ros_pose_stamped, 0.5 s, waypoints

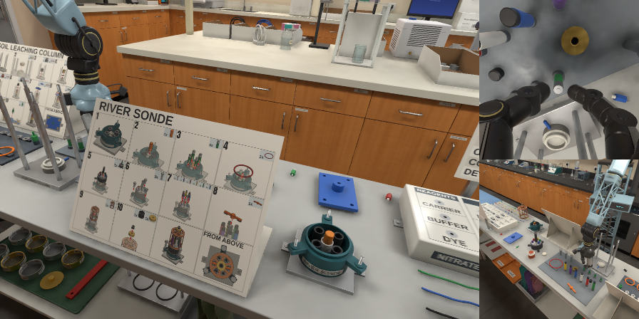R 716 68 72, -1 0 -100, -71 -71 1, 22, tips 0 -24 176, 30 125 157, 0 21 178, -30 125 157. Base. Camera 3 -413 480, 86 6 -51, 11 -99 6
pose: {position: {x: 0.7160, y: 0.0675, z: 0.0715}, orientation: {x: 0.924, y: -0.382, z: -0.005, w: 0.001}}
gripper: {position: 0.0221}
thumb: {thumb_x: 0.0000, thumb_y: -0.0240, thumb_z: 0.1760}
index: {index_x: 0.0303, index_y: 0.1248, index_z: 0.1567}
middle: {middle_x: 0.0000, middle_y: 0.0214, middle_z: 0.1778}
ring: {ring_x: -0.0303, ring_y: 0.1248, ring_z: 0.1567}
base: {forward: 0.0000, left: 0.0000, turn_left: 0.000}

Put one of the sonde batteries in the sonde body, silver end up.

pose: {position: {x: 0.7163, y: 0.0675, z: 0.0607}, orientation: {x: 0.924, y: -0.382, z: -0.003, w: 0.000}}
thumb: {thumb_x: 0.0000, thumb_y: -0.0239, thumb_z: 0.1761}
index: {index_x: 0.0303, index_y: 0.1243, index_z: 0.1564}
middle: {middle_x: 0.0000, middle_y: 0.0215, middle_z: 0.1779}
ring: {ring_x: -0.0303, ring_y: 0.1243, ring_z: 0.1564}
